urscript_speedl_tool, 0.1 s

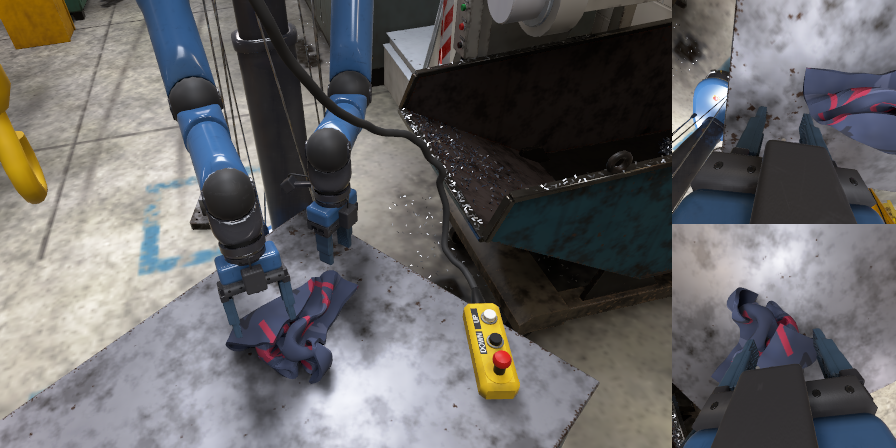R -161 669 523, 10 96 -26, -93 0 -36, 79. L -46 712 720, -1 100 -5, -59 -4 -81, 49. Camera 1623, -4 67 74, 100 6 0

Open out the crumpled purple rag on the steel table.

speedl(in_tool([-0.003, -0.007, 0.031, -0.09, 0.00, 0.32]), a=5) # right
rq_move(41) # right
speedl(in_tool([0.131, 0.072, 0.013, 0.11, -0.05, -0.14]), a=5) # left
rq_move(124) # left
